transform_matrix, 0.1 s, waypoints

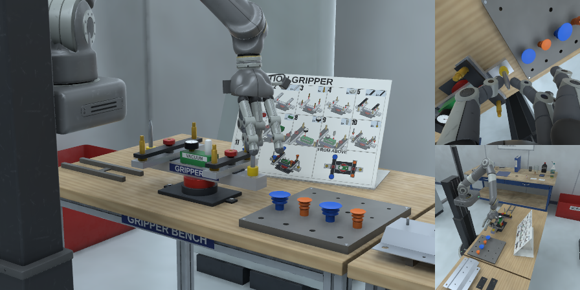R 471 -185 157, -10 -12 -99, -61 -77 16, 11, tips 0 -19 177, 30 95 176, 0 15 178, -30 96 176. Base. Camera -924 -1084 555, 79 57 -24, 58 -81 -1
matrix: 0.784 -0.612 -0.098 0.471 -0.620 -0.774 -0.125 -0.185 0.000 0.159 -0.987 0.157; gripper: 0.011; thumb: 0.000 -0.019 0.177; index: 0.030 0.095 0.176; middle: 0.000 0.015 0.178; ring: -0.030 0.096 0.176
base: 0.000 0.000 0.000

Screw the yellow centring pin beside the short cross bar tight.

matrix: 0.792 -0.603 -0.099 0.471 -0.611 -0.782 -0.126 -0.185 -0.001 0.160 -0.987 0.157; gripper: 0.016; thumb: 0.000 -0.022 0.175; index: 0.030 0.097 0.175; middle: 0.000 0.019 0.177; ring: -0.030 0.097 0.175
